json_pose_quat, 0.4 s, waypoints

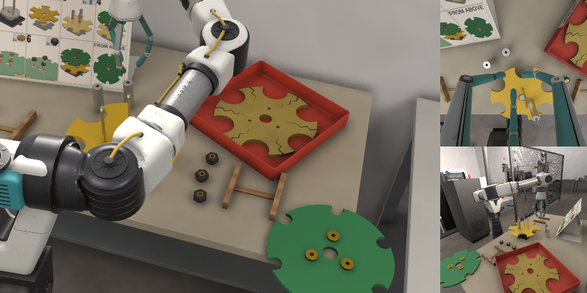R 629 -73 202, -2 0 -100, -60 -80 1, 43, tips 0 -28 199, 24 14 199, -25 14 199. Base. Camera -632 -439 1140, 73 6 -68, 14 -99 7
{"arm": {"position": [0.629, -0.073, 0.202], "rotation": [0.001, 0.948, -0.317, -0.009], "gripper": 0.043, "thumb": [0.000, -0.028, 0.199], "index": [0.024, 0.014, 0.199], "middle": [-0.025, 0.014, 0.199]}, "base": [0.000, 0.000, 0.000]}

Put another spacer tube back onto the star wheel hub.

{"arm": {"position": [0.691, -0.054, 0.122], "rotation": [-0.001, 0.946, -0.324, 0.001], "thumb": [0.000, -0.027, 0.199], "index": [0.024, 0.014, 0.200]}}
